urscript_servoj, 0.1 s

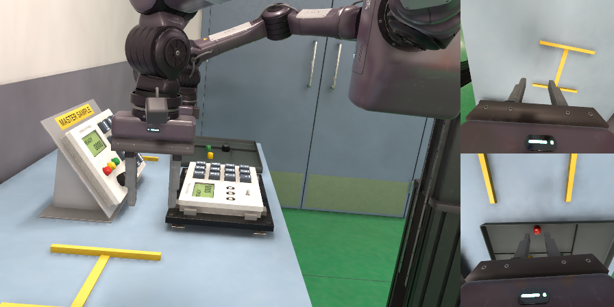R joints 92 33 -124 56 -62 19 -76, 600 -333 51, 0 0 -100, 24 -97 0, 30. L joints 115 69 -125 103 -77 6 -133, 445 383 150, 0 0 -100, 97 26 0, 46. Torso joints 774. Base. Camera 263 893 378, 14 -95 -27, -98 -17 9
servoj([1.6001, 0.5763, -2.1586, 0.9800, -1.0884, 0.3275, -1.3342]) # right
rq_move(186) # right
servoj([2.0077, 1.2083, -2.1750, 1.7983, -1.3466, 0.1012, -2.3210]) # left
rq_move(148) # left
set_torso([0.774])
set_base([0.000, 0.000, 0.0000])

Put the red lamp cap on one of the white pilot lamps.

servoj([1.6020, 0.5809, -2.1558, 0.9917, -1.0892, 0.3214, -1.3287]) # right
